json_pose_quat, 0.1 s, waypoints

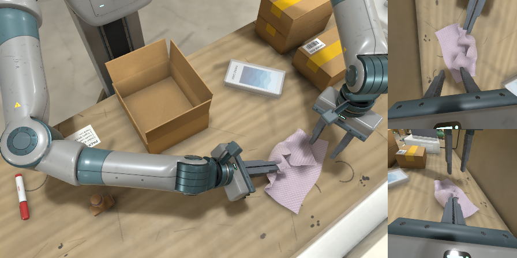R 760 69 77, 23 82 -53, 96 -28 0, 2. L 800 205 111, 9 -4 -100, -98 -17 -8, 50. Camera 885 -258 809, -40 27 -88, 57 82 -1
{"right": {"position": [0.760, 0.069, 0.077], "rotation": [0.292, -0.698, -0.526, -0.388], "gripper": 0.002}, "left": {"position": [0.800, 0.205, 0.111], "rotation": [0.012, -0.764, 0.643, -0.046], "gripper": 0.050}}

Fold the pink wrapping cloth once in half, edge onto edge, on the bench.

{"right": {"rotation": [0.293, -0.699, -0.525, -0.388], "gripper": 0.000}, "left": {"position": [0.798, 0.209, 0.092], "rotation": [0.004, -0.672, 0.740, -0.021], "gripper": 0.057}}
